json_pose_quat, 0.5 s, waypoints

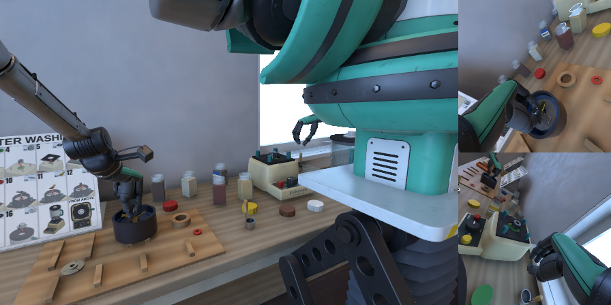R 539 -271 150, 12 24 -96, 42 87 26, 10, tips 15 35 124, 21 59 125, 4 60 125, -12 60 122, -27 62 109. L 364 404 71, 0 1 -100, -90 44 1, 4, tips 13 -31 123, 17 -56 124, 6 -45 63, -10 -43 56, -22 -42 51. Base. Camera -214 372 343, 90 -36 -24, -38 -92 -3
{"right": {"position": [0.539, -0.271, 0.150], "rotation": [0.031, 0.223, 0.966, 0.130], "gripper": 0.010, "thumb": [0.015, 0.035, 0.124], "index": [0.021, 0.059, 0.125], "middle": [0.004, 0.060, 0.125], "ring": [-0.012, 0.060, 0.122], "little": [-0.027, 0.062, 0.109]}, "left": {"position": [0.364, 0.404, 0.071], "rotation": [0.001, -0.530, 0.848, 0.005], "gripper": 0.004, "thumb": [0.013, -0.031, 0.123], "index": [0.017, -0.056, 0.124], "middle": [0.006, -0.045, 0.063], "ring": [-0.010, -0.043, 0.056], "little": [-0.022, -0.042, 0.051]}, "base": [0.000, 0.000, 0.000]}

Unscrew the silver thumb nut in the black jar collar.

{"right": {"middle": [0.004, 0.059, 0.125], "little": [-0.027, 0.061, 0.109]}, "left": {"position": [0.363, 0.403, 0.070], "rotation": [0.003, -0.694, 0.720, 0.003], "gripper": 0.000, "thumb": [0.019, -0.043, 0.120], "index": [0.018, -0.047, 0.121], "little": [-0.021, -0.041, 0.052]}}
